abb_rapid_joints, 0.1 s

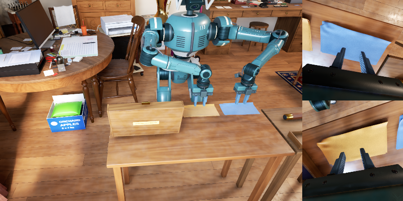R joints 87 12 -103 94 -94 77 -95, 413 15 812, 0 1 -100, 5 100 1, 40. L joints 95 58 -112 112 -95 71 -125, 414 259 813, 0 -1 -100, -2 100 -1, 38. Torso joints 335. Base. Camera 1341 -342 1529, -81 7 -59, 8 100 0
T_ROB_R: MoveAbsJ [87.0,11.8,-102.7,93.8,-93.7,76.5,-94.6], vmax, fine, tool0;
T_ROB_R: g_MoveTo 40.4;
T_ROB_L: MoveAbsJ [94.5,57.6,-112.4,111.8,-94.5,71.3,-124.7], vmax, fine, tool0;
T_ROB_L: g_MoveTo 38.4;
Set_torso [334.8];
Set_base [0.0,0.0,0.0];

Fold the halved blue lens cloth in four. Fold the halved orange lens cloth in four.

T_ROB_R: MoveAbsJ [85.6,9.9,-103.7,90.8,-94.6,75.8,-97.3], vmax, fine, tool0;
T_ROB_L: MoveAbsJ [93.0,57.2,-113.3,110.1,-95.8,69.8,-127.5], vmax, fine, tool0;
T_ROB_L: g_MoveTo 43.4;
Set_torso [336.6];
Set_base [0.1,-0.2,0.0];
